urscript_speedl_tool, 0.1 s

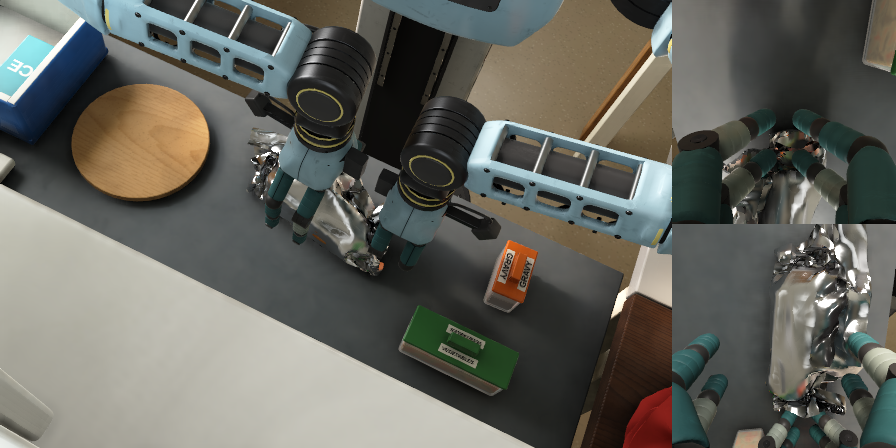R 51 748 404, 0 100 1, 53 0 85, 96, tips 19 -56 131, 19 56 131, -19 56 131, -19 -56 131. L 163 788 365, 0 100 0, -45 0 -89, 12, tips 18 14 131, 19 -14 131, -19 -14 131, -19 14 131. Base. Camera 834, 9 90 43, 99 -11 0

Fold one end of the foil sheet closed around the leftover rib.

speedl(in_tool([0.001, 0.017, 0.061, 0.00, 0.00, 0.00]), a=5) # right
rq_move(35) # right
set_thumb([0.000, 0.000, 0.000]) # right
set_index([0.000, 0.000, 0.000]) # right
set_middle([0.000, 0.000, 0.000]) # right
set_ring([0.000, 0.000, 0.000]) # right
speedl(in_tool([0.000, 0.000, 0.000, 0.00, 0.00, 0.00]), a=5) # left
rq_move(227) # left
set_thumb([0.000, 0.000, 0.000]) # left
set_index([0.000, 0.000, 0.000]) # left
set_middle([0.000, 0.000, 0.000]) # left
set_ring([0.000, 0.000, 0.000]) # left
set_base([0.000, 0.000, 0.00])
